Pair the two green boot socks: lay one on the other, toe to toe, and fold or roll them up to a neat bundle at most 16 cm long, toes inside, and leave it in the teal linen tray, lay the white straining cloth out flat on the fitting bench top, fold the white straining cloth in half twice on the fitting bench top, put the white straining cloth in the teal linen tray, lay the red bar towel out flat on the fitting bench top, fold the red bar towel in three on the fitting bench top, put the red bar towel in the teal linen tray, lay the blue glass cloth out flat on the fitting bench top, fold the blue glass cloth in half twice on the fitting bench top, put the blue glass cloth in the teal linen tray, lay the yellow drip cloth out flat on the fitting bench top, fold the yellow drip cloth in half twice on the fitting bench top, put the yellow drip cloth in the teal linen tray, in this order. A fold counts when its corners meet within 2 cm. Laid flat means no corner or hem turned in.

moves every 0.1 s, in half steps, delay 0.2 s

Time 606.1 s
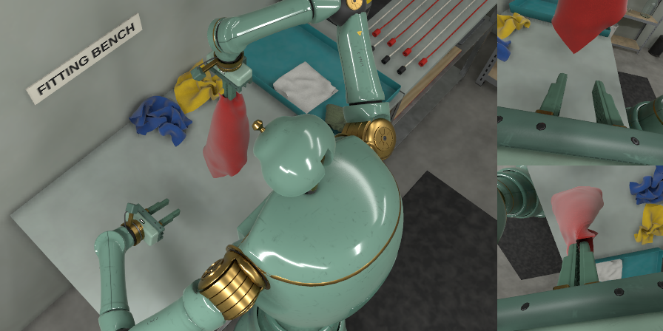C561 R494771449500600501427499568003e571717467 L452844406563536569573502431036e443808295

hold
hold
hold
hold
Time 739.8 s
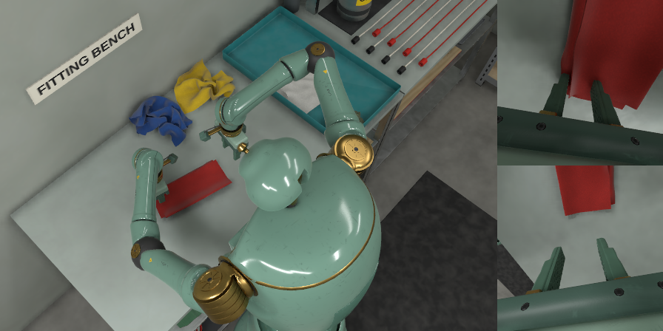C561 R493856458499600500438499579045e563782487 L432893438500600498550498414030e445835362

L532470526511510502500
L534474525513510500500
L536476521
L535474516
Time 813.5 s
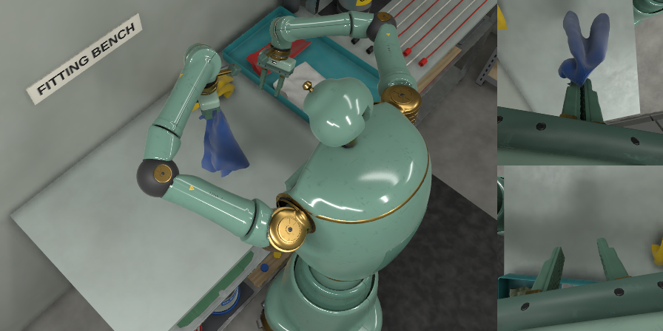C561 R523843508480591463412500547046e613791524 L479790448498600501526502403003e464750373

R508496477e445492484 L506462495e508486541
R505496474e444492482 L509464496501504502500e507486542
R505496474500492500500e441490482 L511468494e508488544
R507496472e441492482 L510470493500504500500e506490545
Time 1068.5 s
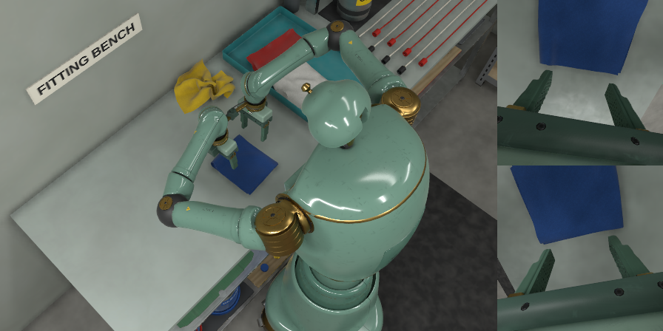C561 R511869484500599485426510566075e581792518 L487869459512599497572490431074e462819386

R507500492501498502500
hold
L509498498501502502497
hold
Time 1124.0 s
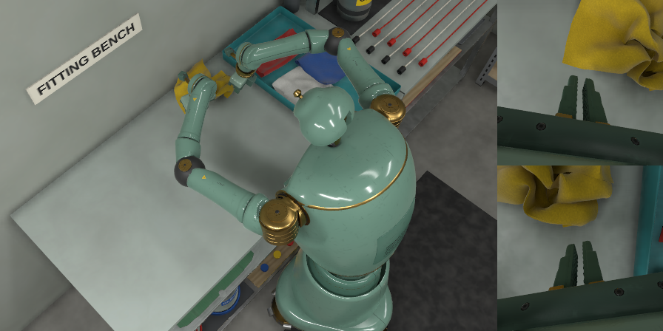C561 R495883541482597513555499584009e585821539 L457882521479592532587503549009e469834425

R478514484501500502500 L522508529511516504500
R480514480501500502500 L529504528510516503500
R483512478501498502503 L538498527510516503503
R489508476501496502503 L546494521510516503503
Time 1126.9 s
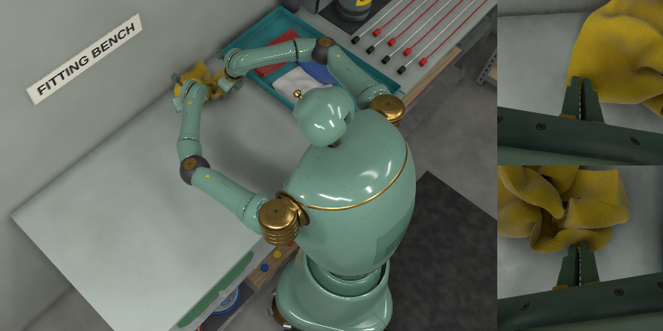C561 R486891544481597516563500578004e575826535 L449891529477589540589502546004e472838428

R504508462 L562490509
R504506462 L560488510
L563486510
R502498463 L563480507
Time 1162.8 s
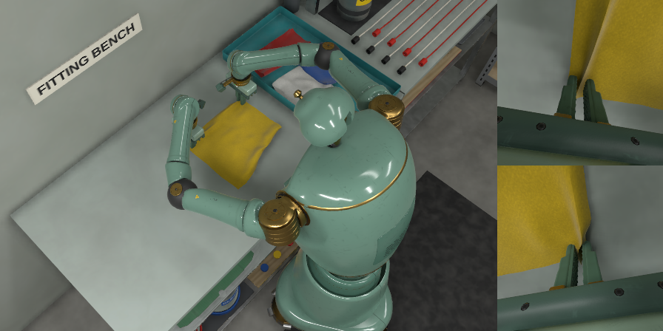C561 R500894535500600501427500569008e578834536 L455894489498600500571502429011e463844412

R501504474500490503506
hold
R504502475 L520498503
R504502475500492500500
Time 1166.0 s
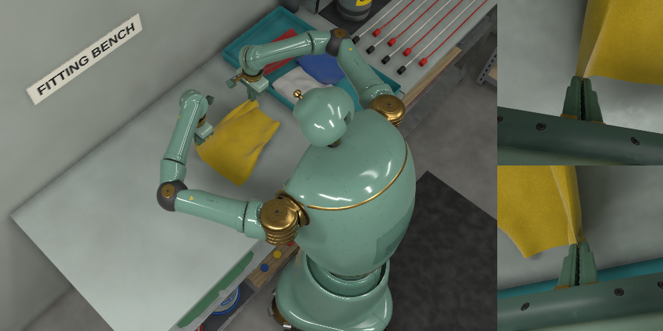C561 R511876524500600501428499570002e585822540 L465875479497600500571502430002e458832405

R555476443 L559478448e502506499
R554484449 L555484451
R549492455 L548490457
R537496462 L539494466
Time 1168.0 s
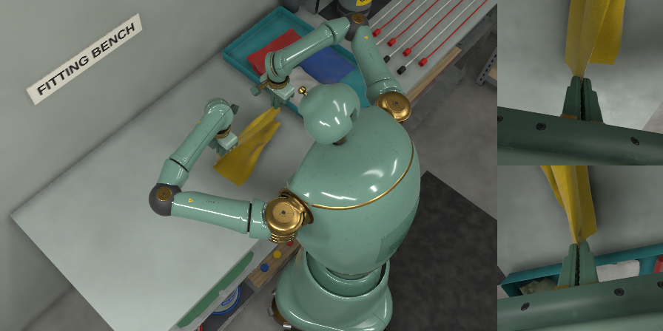C561 R529861507500600501427499568002e597806540 L484861462497600499570502429002e457814392

R499460496e482480483 L502458499e518476517
R501456494e481478482 L503456498e518472517
R501454494e481478482 L503454498e519470518
R502454496e480478483 L504454499e517472520
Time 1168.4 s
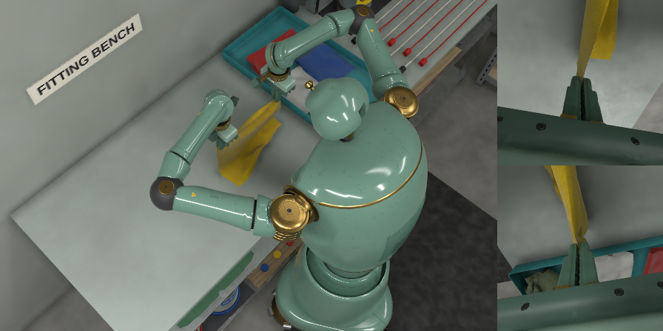C561 R529852507500600501427499568002e599795537 L484852462497600499570502429002e460802390

R502460496e478482484 L503460498e516478521
R499462496e477484482 L503460498e515480524
R501458494e475482484 L506456498e518476524
R502452493e476478481 L506454498e518472524
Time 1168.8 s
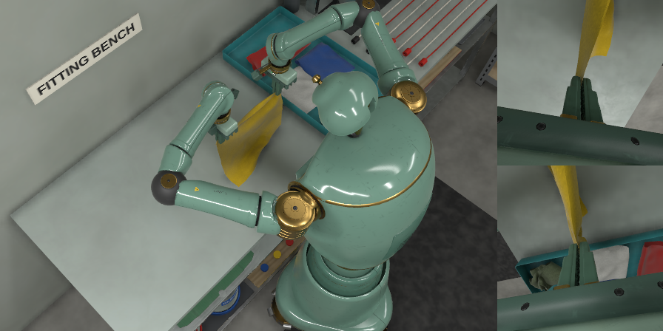C561 R530843507500600501427499568002e600785534 L484843462497600499570502429002e463791389

R503454490e474478482 L506454498e518474527
R501458492e472480483 L506458498503502500500e518478527
R502460493500498500500e472482483 L508460497e516480528
R502462493e472486483 L508462497500502500500e517480530
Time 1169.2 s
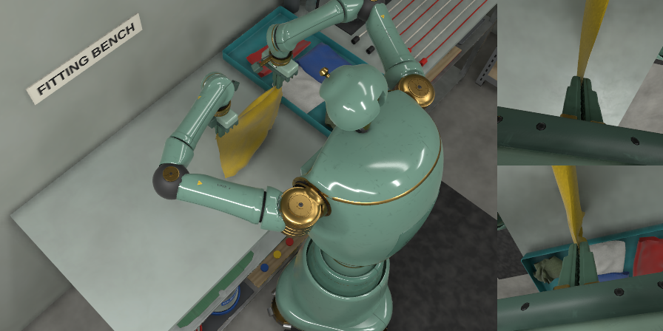C561 R530833506500600501427499568002e602776532 L484833462497600500570502429002e466781388

R503462490e470486483 L509462496e517480532
R504460489e470484483 L509460496e517480532
R506462488e470486483 L511462494501504502500e517482532
R505460486500496500500e468482481 L512458496e517478532
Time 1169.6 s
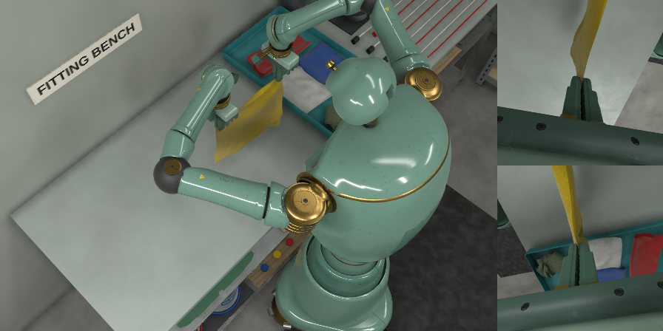C561 R530825507500600501427499569002e603767530 L484825462497600500570502429002e468772386

R506458485e466480481 L514456495500504500500e518474534
R506458485502494499500e466482481 L515456494e518474534
R505460484e466484481 L515462494500506500500e516478535
R507468482e464488482 L515470494e516484538
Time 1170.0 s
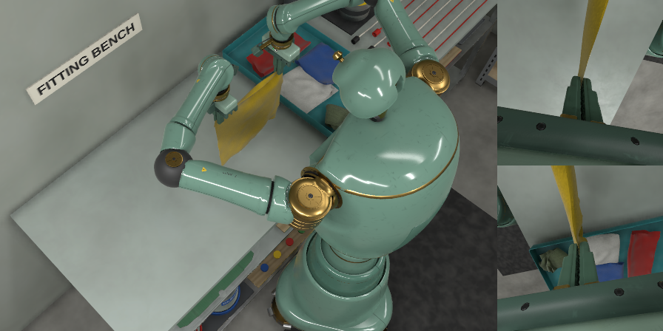C561 R530816507500600501427500569002e604758528 L484816462497600500570502429002e470762386

R507480482e465500484 L517480492e514496539
L518488494
R507498482500494500500 L518496494
hold
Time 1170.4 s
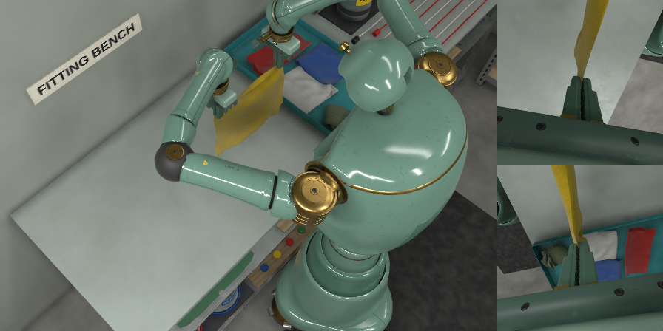C561 R529810507501600501427500569002e604750526 L484810462498600499570501429002e472754385

hold
R510498480 L520498490500508500500
hold
hold
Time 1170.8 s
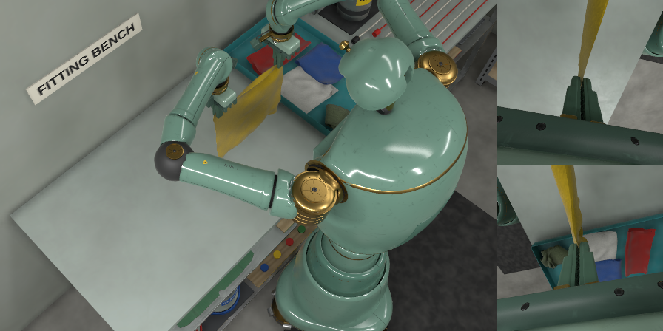C561 R529810507501600501427500569002e604750526 L484810462498600500570501429002e472754385

hold
hold
hold
hold
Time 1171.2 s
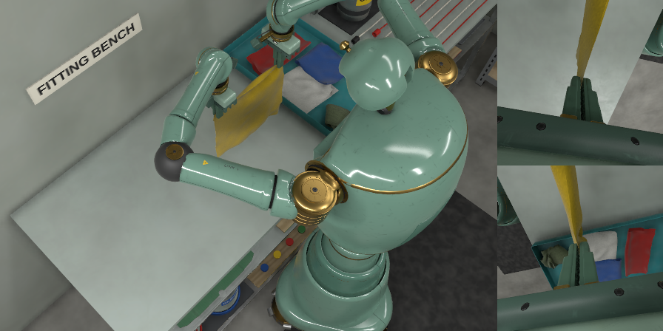C561 R529810507501600501427500569002e604750526 L484810462498600500570501429002e472754385

hold
hold
hold
hold
hold
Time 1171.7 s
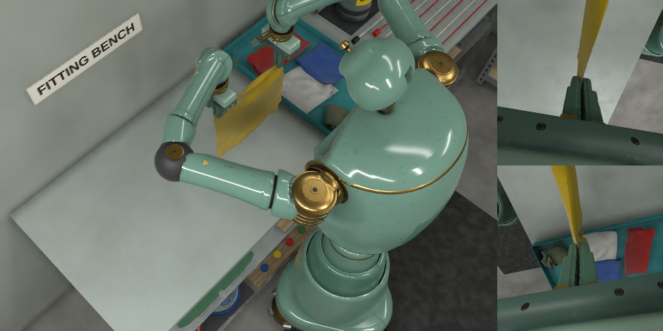C561 R529810507501600501427500569002e604750526 L484810462498600500570501429002e472754385

hold
hold
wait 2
R520504473500494497500 L526502485497506500500
R531508464496494495500 L535506476496506498500
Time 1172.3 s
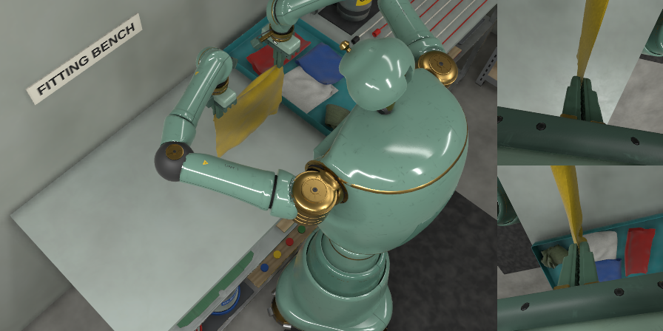C561 R529810507501600501427500569002e604750526 L484810462498600500570501429002e472754385

R540510457495494494500 L548510467495506496500
R548512451495494494500 L559514458494506495500
R555514443494496492500 L564512452492506493500
R559514438493496490500 L567510447491504492500
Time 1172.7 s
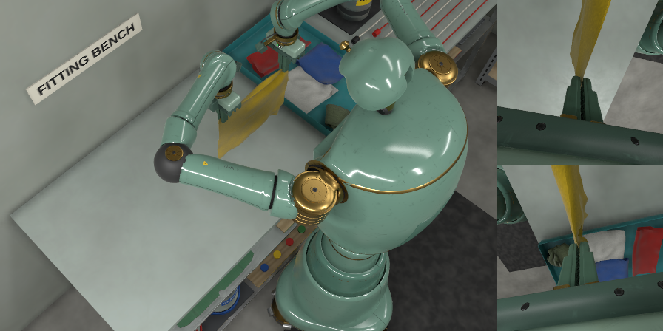C561 R534811503503600498428504569002e606750527 L489811458500600497570498429002e472754384

R560514437492496489500 L568512444490504490500
R560512440490496490500 L568514444492504489500
R559514443490498490500 L566514445492502489500
R558514444490498490500 L562514446490502490500
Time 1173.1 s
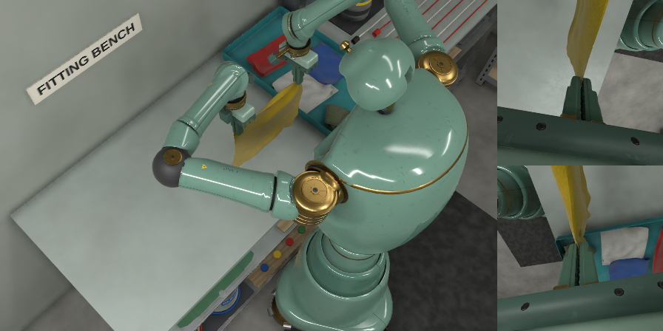C561 R545814493509599493428512569002e609751528 L500814448507599491570489430002e471753381

R556516445492498489500 L559512445490502490500
R556514445490498487500 L559512445490502490500
R558514444489500488500 L559514445489500488500
R558514444489500488500 L559514445489500488500
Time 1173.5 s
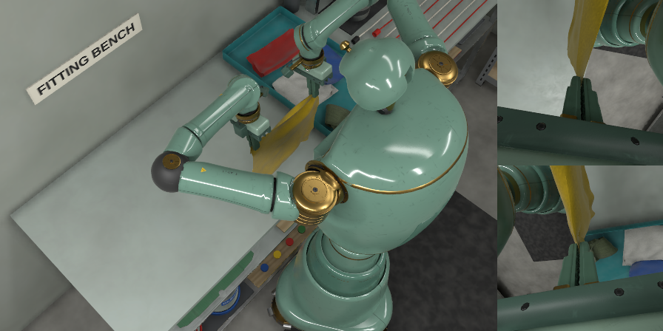C561 R557817483516598486429521567002e612752529 L512817438514598485569480430002e471755379

R555514443492500489500 L558514444490500490500
R552516443492500489500 L557518442488500491500
R557522439493500490500 L560522440488500491500
R557528439494500492500 L562526446492500493500
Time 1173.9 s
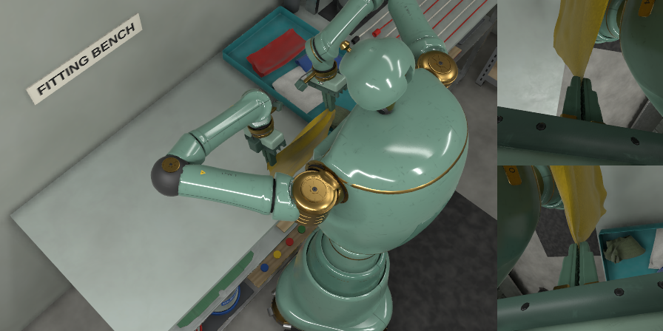C561 R569820472524595478431532565002e613754529 L523820426521595478567469432002e470757377

R545534451494500492500 L552530456494500495500
R531540464495500494500 L536536468495502496500
R516548478 L520550483496500498500
R508556487 L510564493
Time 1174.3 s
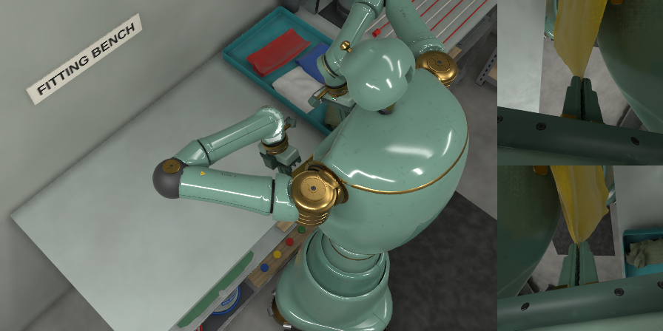C561 R579825462529592473433540563002e612760529 L534825416526592472565462434002e470762378

R506564491 L506568498
R504566492 L506566498
R502558493 L506558498
R504544495 L503546498
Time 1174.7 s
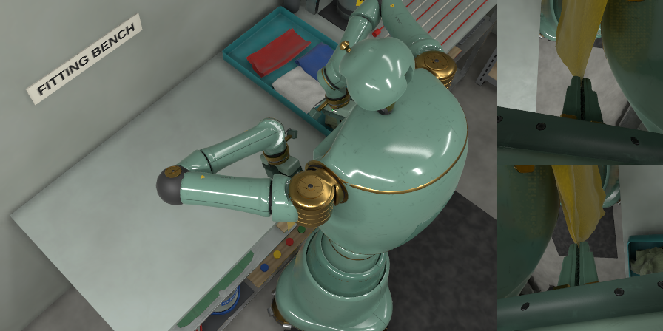C561 R581837460530591472434541563002e611769529 L536837414528592471565460435002e471771379

R504526495 L503526498
hold
L503504498
R502504496502498499500
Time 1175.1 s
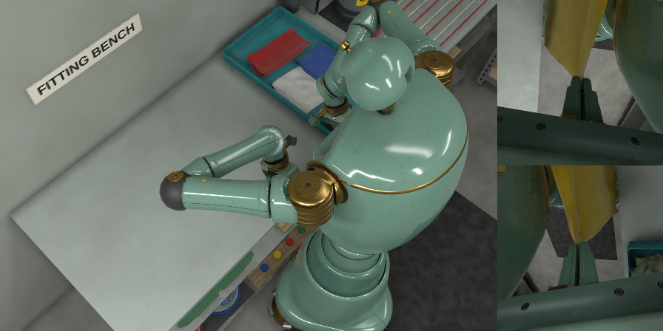C561 R581844460529591472434540563002e611776528 L536844415527592471565460435002e471778379

hold
hold
hold
hold
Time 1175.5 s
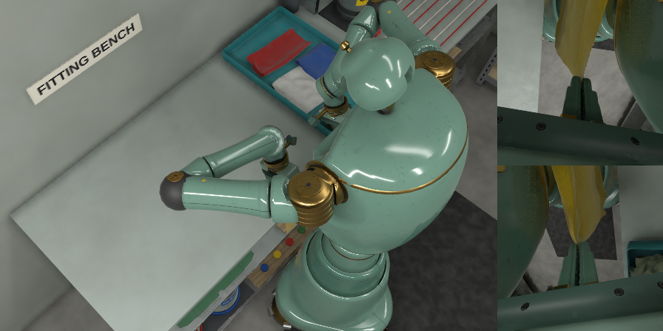C561 R581844460530591472433541562002e611776528 L536844415527592471565460435002e471778379

R502506493 L505506496
hold
hold
hold
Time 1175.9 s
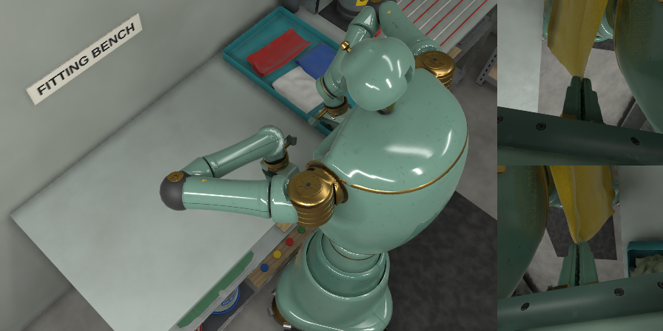C561 R581844459530591472433541562002e611776528 L536844415527592471565460435002e471778379

hold
hold
L504506495
hold
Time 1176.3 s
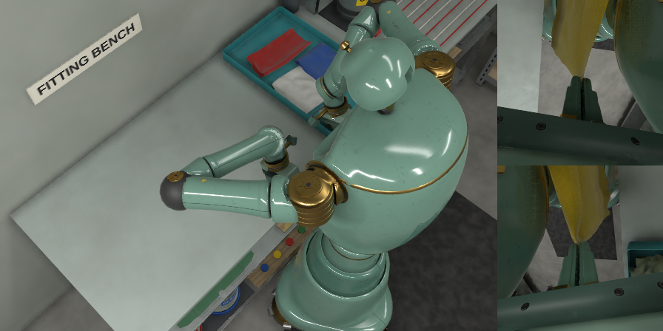C561 R581844459530591472433541562002e610776528 L536844415527592471565460435002e471778379

hold
L505504496
hold
hold
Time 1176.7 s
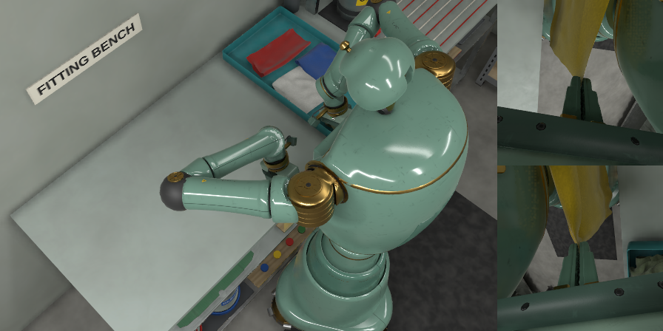C561 R581844459530591472433541562002e610776528 L536845415527592471565460435002e471778379

R497512502 L497512502
R490518510 L490518510
R482526519 L482528516
R474532525 L477534522
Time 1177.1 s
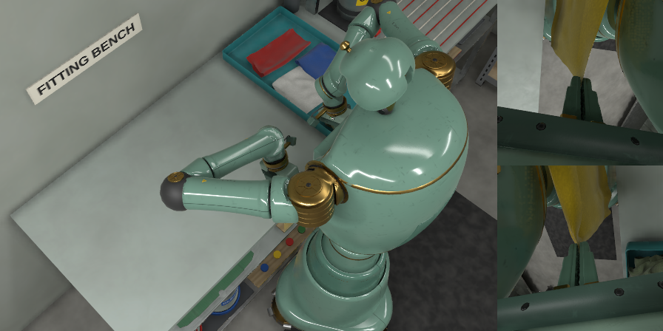C561 R580845460530591472433541562002e611776528 L535846415527592471565460435002e472778379

R470536530 L470536527
R467538532 L466536531e506522515
R465538534504500502500 L462534533502502503500
R465536534 L461534532
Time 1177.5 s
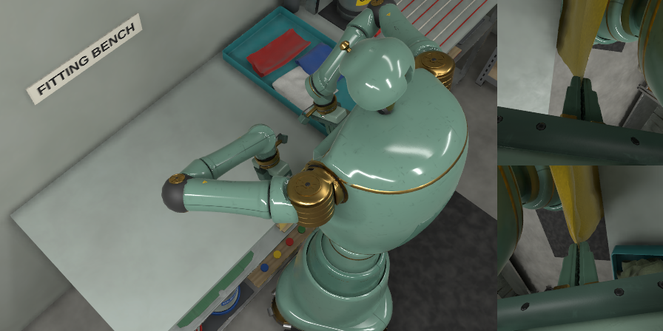C561 R574852467530591472433541562002e611779528 L529852421528592471565460435002e472781379

R464534535505500504500 L461536532504500505500
R462532536506500505500 L461538532
R463532538 L461536534504500505500
R465534536505500504500 L462534536505500506500
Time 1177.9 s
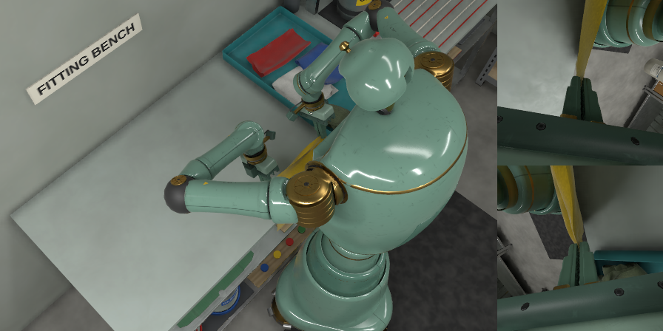C561 R566859475529592474433539563002e610782527 L520859429526593472565462434002e473785380

R464534535506500505500 L462532536505500506500
R464532532506498505500 L464532535505502506500
R466530531506498505500 L465530534505502506500
R464528532508498507500 L464528535506502508500
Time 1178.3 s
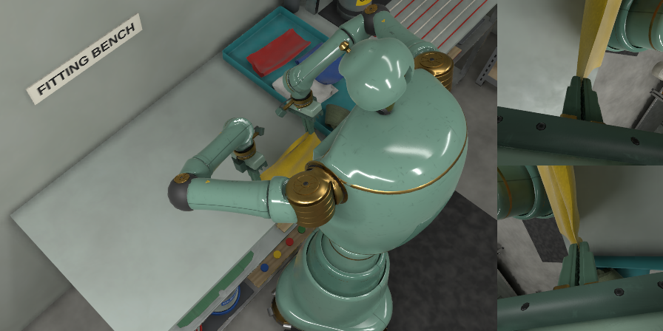C561 R557865483526594476432535564002e608784526 L512866438524594475566465433002e474787383

R463528530508498507500 L465530536509502508500
R462528529508498507500 L470530537508502507500
R462528526506496508500 L475528536508504507500
R464528525506496508500 L480524540510506507500
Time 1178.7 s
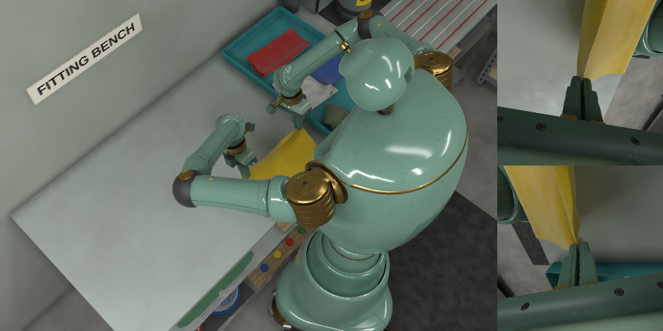C561 R548872491522595480430530565002e604787523 L503872446519596479567471431002e477790387

R462526519506496511500 L483522540510506507500
R456524515506494511500 L486520541509506506500
R456520508504492509500 L487516540511508504500
R455514504506490511500 L491512544514510505500
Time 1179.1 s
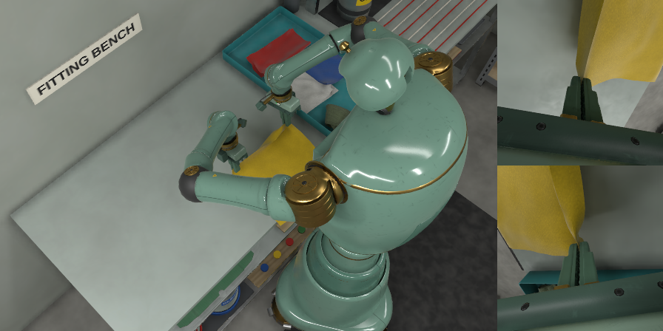C561 R539878500517597484429523566002e600791520 L495878456515597483568478430002e480794392

R454510499504488512500 L497508550514514505500
R455508494502486513500 L507506555512516503500
R456504481500484513500 L518500554514516502500
R455500466500482513500 L532496549514516499500
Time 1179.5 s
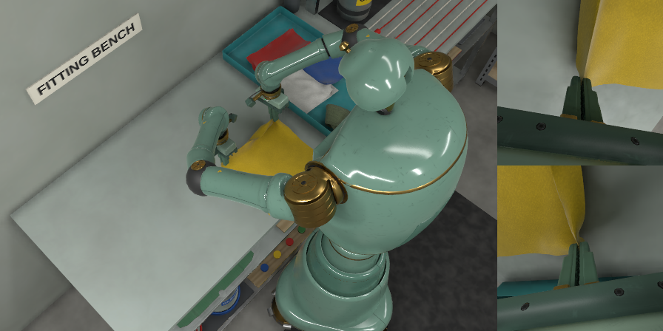C561 R529883509512599489428516567002e594794516 L485883466510599489568485428002e484797398

R459494448498482511500 L546490541513518498500
R467488437497480510500 L560488533513520498500
L572482529
R485480416
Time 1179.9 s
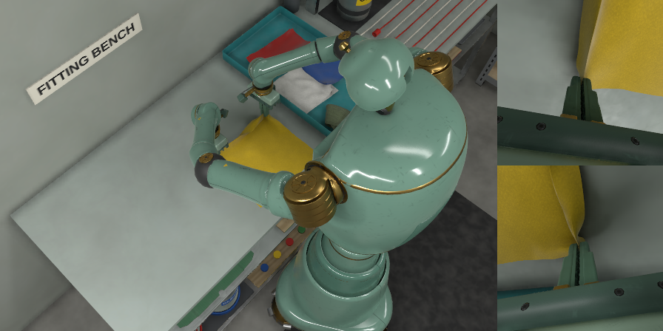C561 R521887517508599493428510568002e588797511 L477886472506600492569490429002e489798405

hold
hold
hold
hold
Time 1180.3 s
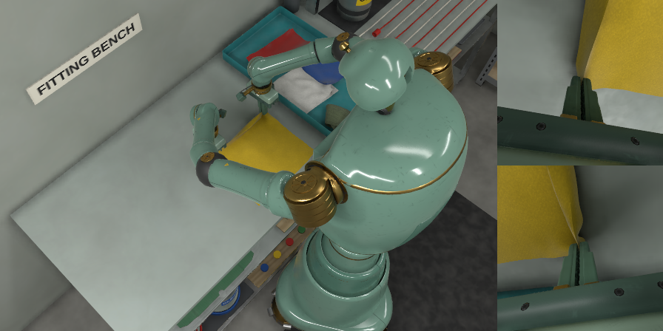C561 R520887518508600495427509568002e587797510 L476887473504600493570492429002e489799406

R487476407 L590472523
R487474407 L588470524
R486474408
L588472521
hold
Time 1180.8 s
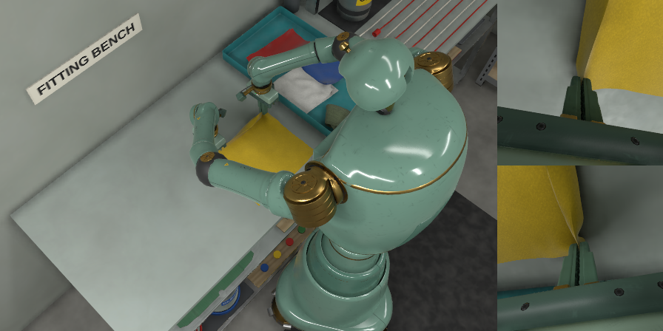C561 R520887518508600495427509568002e587797510 L476887473505600493570492429002e489799406

hold
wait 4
R490482410493480510500 L587480522511520494500
R489488413494482512500 L584484522512520496500
R489494418498482514500 L578488521514518499500
